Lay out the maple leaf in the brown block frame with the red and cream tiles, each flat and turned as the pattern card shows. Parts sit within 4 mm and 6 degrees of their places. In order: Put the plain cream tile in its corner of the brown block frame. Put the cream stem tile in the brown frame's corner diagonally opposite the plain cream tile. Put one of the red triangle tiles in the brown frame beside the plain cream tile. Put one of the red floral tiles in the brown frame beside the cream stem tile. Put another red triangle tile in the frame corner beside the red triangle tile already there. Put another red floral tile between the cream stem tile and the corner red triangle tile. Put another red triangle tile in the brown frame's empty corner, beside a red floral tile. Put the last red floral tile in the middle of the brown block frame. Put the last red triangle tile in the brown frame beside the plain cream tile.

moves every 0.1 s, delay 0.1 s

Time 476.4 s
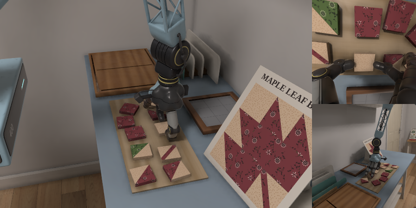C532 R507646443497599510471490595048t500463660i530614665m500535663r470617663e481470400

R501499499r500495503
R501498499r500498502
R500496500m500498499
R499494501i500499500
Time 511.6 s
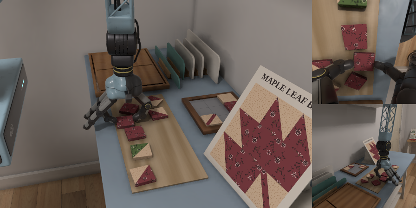C532 R474646451498600499402498480047t500464659i530624657m500534661r470621660e470466417

Rm500496499
Rt500498503i500499501m500499500r500503497
Rt500499503i500494505m500498499r500500499
Rt500501501i500493506m500497498r500498501
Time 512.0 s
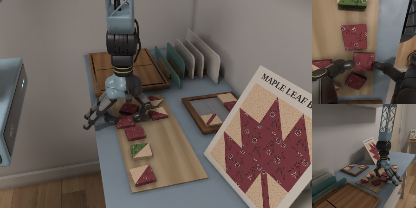C532 R474646451498600499402498480048t500463660i530623659m500534661r470620662e470466417

Ri500492506r500499501
R500500500t500503498i500493505m500497499r500501499
Ri500494504r500502498
Rt500502498i500496503
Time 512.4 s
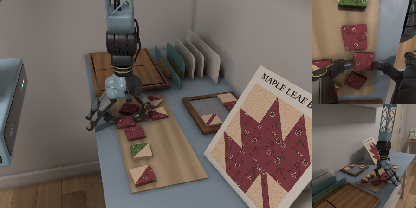C532 R474645452498600499402498480047t500463659i530613666m500534660r470617664e470466417

R501499499r500497502
Rr500495504
R500498500
R499497500
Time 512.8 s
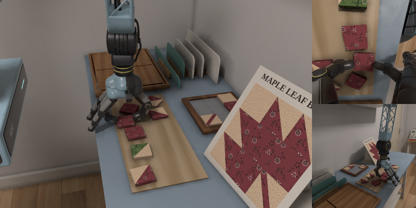C532 R474645451498600499402498480048t500463659i530611667m500534660r470613666e470466416

R500496500i500499500r500499500
R501493499
R501489500
R500488500r500499501
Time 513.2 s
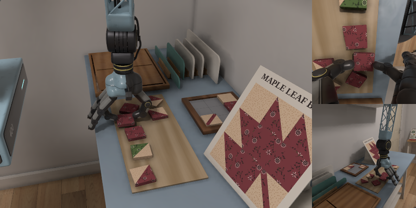C532 R474642451498600499402498480048t500463659i530610668m500534660r470612667e469464413

R499490500
R500494500
hold
hold
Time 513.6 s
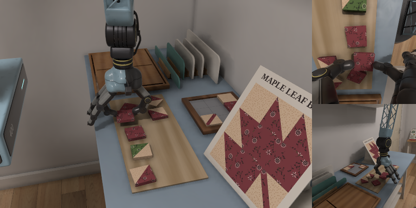C532 R474639451498600499402498480048t500463659i530610667m500534660r470611668e468462410

hold
R507496502
R518492504
R535491507500499501500e516505478
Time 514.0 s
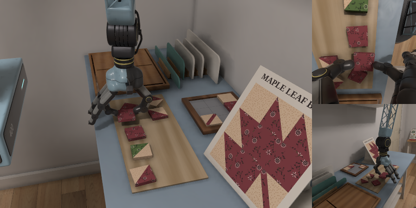C532 R477638452499600499402498480048t500463659i530610667m500534660r470610668e470462408

R549492508
R559495511500499501500
R562497512501499500500
R563500513501498500500
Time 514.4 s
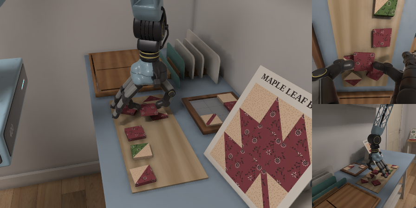C532 R500635457497600499402497478048t500463659i530610667m500534660r470610668e480469398

R563502514500498500500
R563503516
R562503517500499500500
R558502515
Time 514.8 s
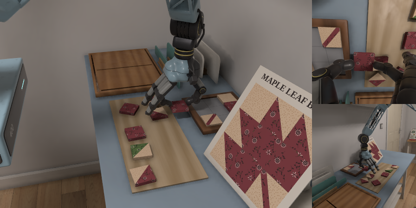C532 R526636463495600499403495476048t500463659i530610667m500534660r470610668e492481395

R552503511500499499500
R539504507500499499500
R525505504501499499500
R512507501
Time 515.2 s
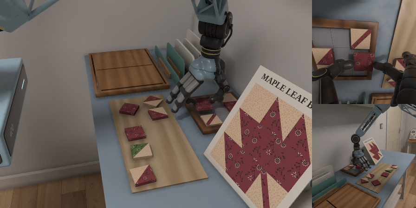C532 R543638467495600499403495475048t500463659i530610667m500534660r470610668e499491395

R504507500
R500505501
R500503501
hold
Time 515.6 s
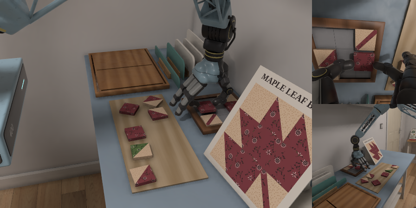C532 R544640467496600499403496475048t500463659i530610667m500534660r470610668e500493395

R500501499
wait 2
R499500500
R499501500
R499503500
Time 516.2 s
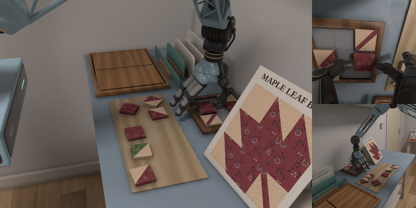C532 R543640467496600500403496475048t500463659i530610667m500534660r470610668e500493395

R500504499
R500505499
R500505499
R499505499
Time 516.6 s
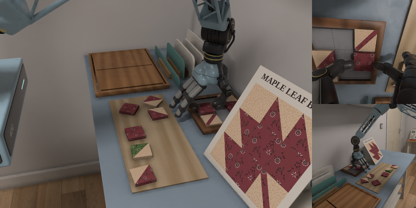C532 R543642466496600499403496475048t500463659i530610667m500534660r470610668e501494396

R499505498
R499503498
R499502499
hold
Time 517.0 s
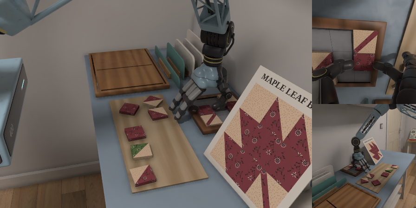C532 R543644466496600500403496475048t500463659i530610667m500534660r470610668e501494396

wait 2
R500499500t500501500m500498500
R500498500t500501500m500501500
R500496500t500500501
R499494500t500499502
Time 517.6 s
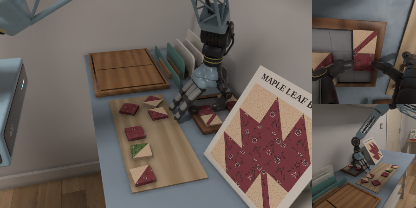C532 R543644466496600499403496475048t500463659i530610667m500534660r470610668e501494396

R498490500t500498503m500502501
R496486500t500499502i500506496m500503504r500506496
R492486499i500509494r500510493
R486488499500499499500i500509493m500501502r500510492
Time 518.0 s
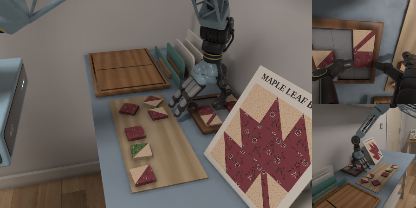C532 R542639466496600500403496475053t500461661i530613665m500537663r470614666e499490395

R472491498500498499500i500508494r500507494
R457494497500497499500i500506495
R446496494500497500500r500505496
R443499493500497500500r500504496
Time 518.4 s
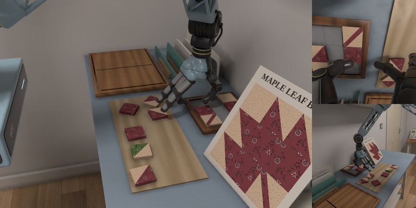C532 R529636465498600500404498472053t500461662i530623658m500537664r470622660e492481395

R444502494500497500500i500501499r500502498
R449505497500498500500
R460507498500498500500
R473508499
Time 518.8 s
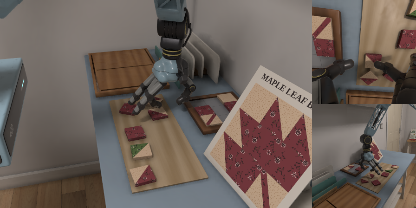C532 R507637463499600500405499468053t500461662i530624657m500537664r470624657e484473400

R487508499
R496507500
R500506501
hold
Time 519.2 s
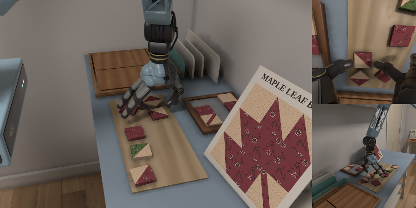C532 R502640462499600500405499468053t500461662i530624657m500537664r470624657e484474403

R500502501
hold
hold
hold
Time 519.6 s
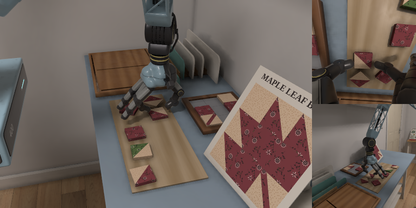C532 R502641463498600500405498468053t500461662i530624657m500537664r470624657e484474403

R500502500
R501505501
R501509501
R500510501
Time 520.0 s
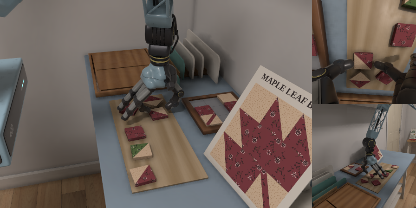C532 R502643463498600500405498468053t500461662i530624657m500537664r470624657e485476404

R500508500
R500505500
hold
hold
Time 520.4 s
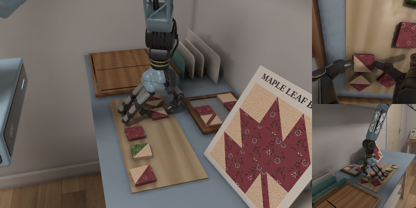C532 R502645463498600500405499468053t500461662i530624657m500537664r470624657e486477405

hold
Rt500503496m500497496
Rt500504496m500495496
Rt500504497m500495497
Rm500496499
Rt500498502i500499501m500499499
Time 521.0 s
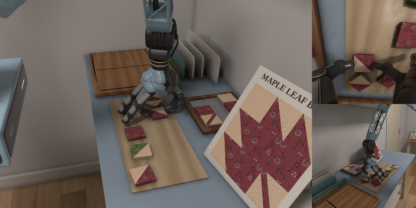C532 R502645463498600500405499468047t500464658i530624657m500534661r470624657e486477405

Rt500499502i500496504m500498499r500495505
Rt500501501i500494505m500497498r500493506
Rt500502499i500492506m500497499r500493506
Ri500492506r500495504
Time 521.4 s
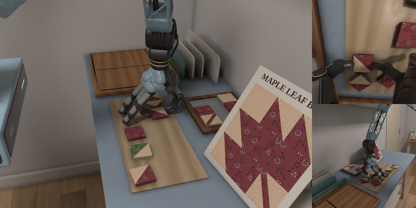C532 R502645463499600500405499468048t500463660i530620661m500533660r470619662e486477405

Ri500494505r500496503
Ri500495504
R499500501r500498502
hold
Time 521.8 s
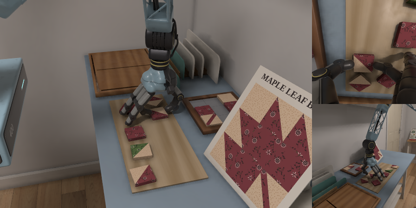C532 R502645463498600500405499468048t500463659i530612667m500533660r470615665e486477406

R500499500
Rr500502499
R500498500
R499497500
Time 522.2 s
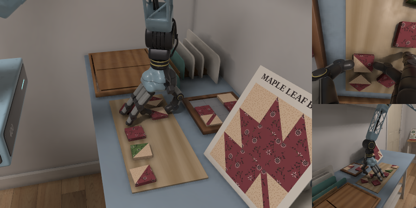C532 R502645463498600500405499468048t500463659i530611667m500533660r470615665e486477405

R500495500
R500493500
R500490500
R500488500
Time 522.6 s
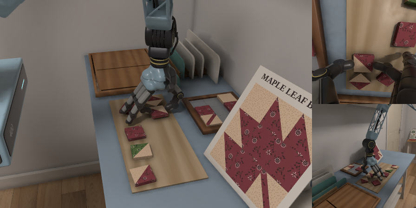C532 R502643464498600500405499468048t500463659i530611667m500533660r470614666e485475404

R500489499
R500493499
hold
hold
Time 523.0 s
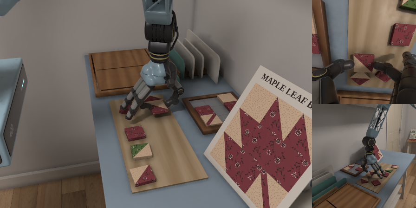C532 R502639463499600500405499468048t500463659i530611667m500533660r470614666e484473402

hold
R509496499500506501500
R520492498499513501500
R538490496499524502500
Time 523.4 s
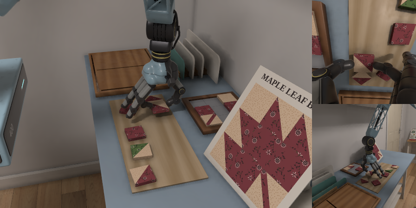C532 R506638463498600500403498476048t500463659i530611667m500533660r470614666e484474401

R551492495500534502500
R560494495500539501500
R563496496500540501500
R562498497501539501500
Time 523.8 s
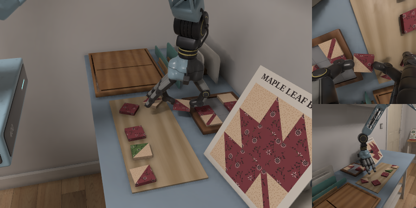C532 R528635461495600501404495528048t500463659i530611668m500533660r470614666e489478398

R563501495501539501500
R562502496501540500500
R562502498501540500500
R559502499501539500500
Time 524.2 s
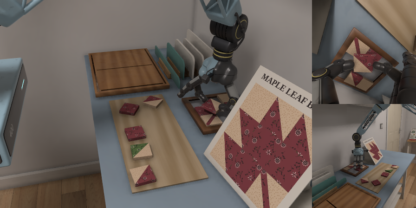C532 R554635460495600505435493575048t500463659i530611668m500533660r470614666e496487399

R555503497501537500500
R541504498501529499500
R526506499500519499500
R512507499500509499500
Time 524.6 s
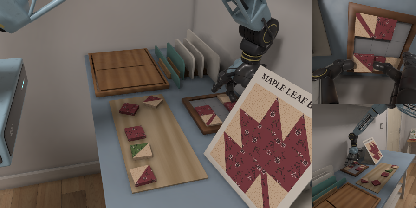C532 R572637460497600508472492596048t500463659i530611668m500533660r470614666e500496402

R505507499
R502506498
R501504499
R501502500500500499500
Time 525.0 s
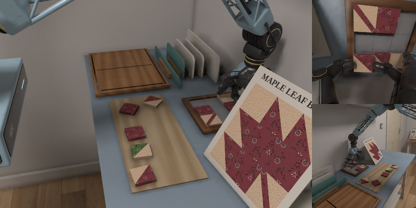C532 R573640459498600508474492596048t500463659i530611668m500533660r470614666e501498403

hold
hold
R500500500
R500502500
R500503500
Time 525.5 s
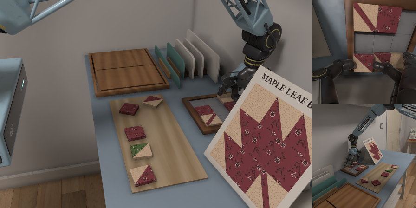C532 R574640459498600508474492596048t500463659i530611668m500533660r470614666e501498403

R500504500
R500505500
R499505500
R500505500
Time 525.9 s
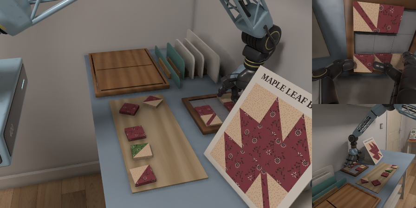C532 R574642459498600508474492596048t500463659i530611668m500533660r470614666e502499403

R501504499
R502503499
R502502499
hold
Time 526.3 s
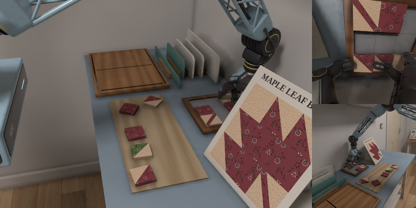C532 R574643459498600508474492596048t500463659i530611668m500534660r470614666e502500403

hold
R500501499
hold
Rm500497499
R500500499t500501500m500499500r500501500
R499499499t500499501m500500499
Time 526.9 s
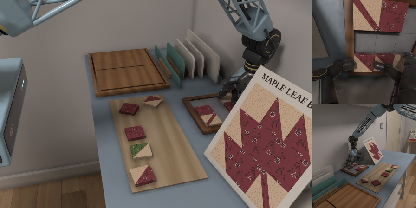C532 R574644459498600508474492596048t500464659i530611668m500534660r470615666e503500403

R499497499m500501500
R500494500m500501501r500499501
R500489501t500499502m500501503r500500501
R498486501t500498502i500503498m500502503r500502499
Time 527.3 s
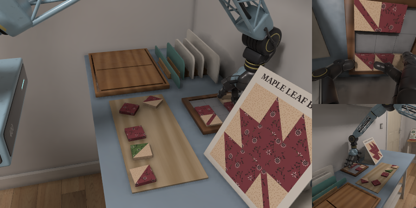C532 R574642459498600508474492596050t500463660i530611668m500536662r470615666e502499403

R492487502500497500500i500508494m500501502r500506495
R483490503499494500500i500510492r500507494
R467493505499489500500i500509493r500507494
R451494507499484500500i500506495r500505496
